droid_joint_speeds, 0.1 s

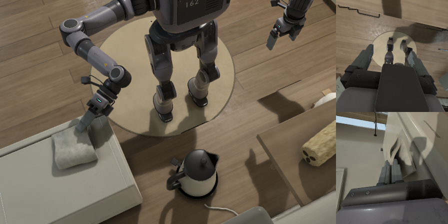R joints 123 75 -116 97 27 -87 -26, 494 -628 1208, 41 -86 -29, -42 11 -90, 7. L joints 122 34 -101 87 -64 98 -127, 458 184 1166, 0 0 -100, 0 -100 0, 94. Torso joints 414. Camera 979 -523 2121, -41 17 -90, 42 91 -2

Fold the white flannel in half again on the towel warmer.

[-0.04, 0.11, 0.04, 0.10, 0.04, 0.06, 0.18, 0.94, 0.00, 0.00, 0.00, 0.00, 0.00, 0.00, 0.01, 0.00, 0.000]
